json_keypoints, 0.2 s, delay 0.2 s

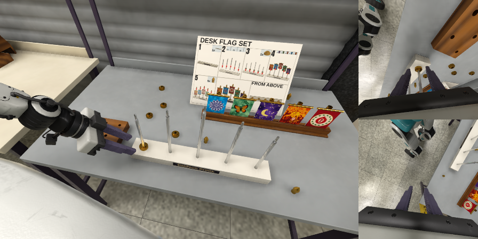R 300 -361 338, 0 1 -100, 87 50 0, 38. L 358 322 82, 43 -38 -82, 67 75 0, 51. Base. Head 25 48. Camera 141 33 557, 61 28 -74, 42 -91 0
{"right": {"points": [299.9, -361.8, 458.4, 274.5, -375.5, 338.3, 325.3, -346.6, 338.5]}, "left": {"points": [305.8, 367.6, 180.3, 381.3, 348.0, 82.4, 334.0, 295.1, 82.3]}, "base": [0.0, 0.0, 0.000], "head": [0.436, 0.836]}

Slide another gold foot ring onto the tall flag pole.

{"right": {"points": [300.2, -361.8, 458.3, 274.9, -375.6, 338.2, 325.6, -346.7, 338.4]}, "left": {"points": [301.5, 371.6, 182.7, 376.6, 352.1, 84.5, 329.3, 299.2, 84.4]}, "head": [0.433, 0.835]}
